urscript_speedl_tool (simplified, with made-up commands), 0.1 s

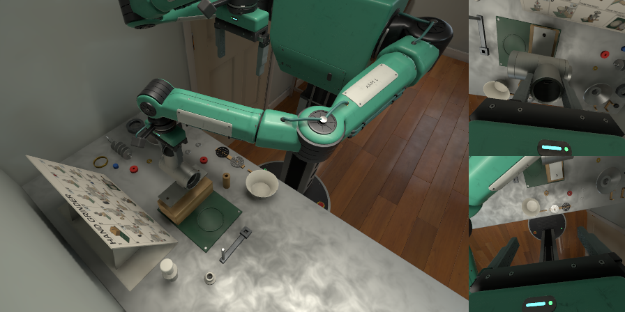R 20 354 592, 0 100 0, -77 0 63, 110. L -173 607 500, 1 100 1, -77 0 63, 50. Base. Camera 864, 1 77 63, 100 -2 0

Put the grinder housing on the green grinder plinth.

right: speedl(in_tool([0.000, 0.000, 0.000, 0.00, 0.00, 0.00]), a=5)
right: rq_move(0)
left: speedl(in_tool([-0.002, -0.007, 0.038, 0.00, 0.00, 0.00]), a=5)
left: rq_move(162)
set_base([0.000, 0.000, 0.00])
